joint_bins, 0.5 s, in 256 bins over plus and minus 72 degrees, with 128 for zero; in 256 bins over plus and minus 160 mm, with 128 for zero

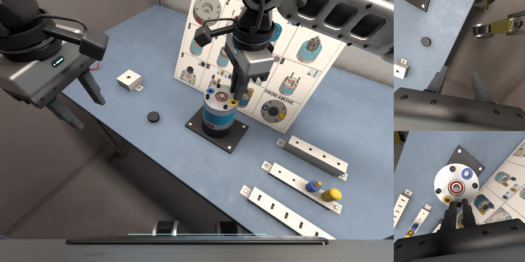R joints 80 31 -75 106 -95 102 -30, 413 -94 143, 0 0 -100, 97 24 0, 14. L joints 106 60 -92 132 -76 93 -38, 313 199 195, 0 0 -100, -93 36 0, 50. Torso joints 382. Base. Head 0 57. Camera 110 0 441, 54 0 -84, 0 -100 0

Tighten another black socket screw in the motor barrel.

128 128 128 128 128 128 128 14 128 128 128 128 128 128 128 116 128 128 128 128 128 128
